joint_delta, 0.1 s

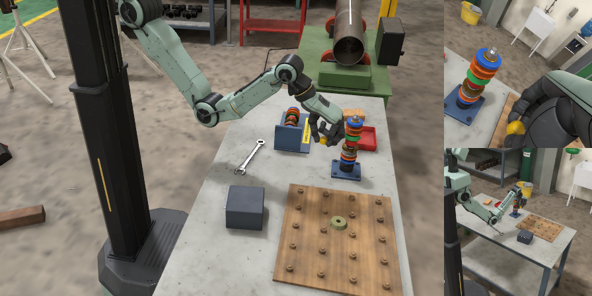R joints 17 35 99 7 -97 -8, 717 -147 182, 0 1 -100, 100 -10 0, 18, tips 20 37 148, 31 73 150, 8 74 149, -13 52 68. Torso joints 672. Base. Camera 675 -1280 894, -21 80 -56, 97 24 -2

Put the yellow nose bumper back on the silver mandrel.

R477548481499472506485t501510498i499495499m500494498r500500500 B500500500
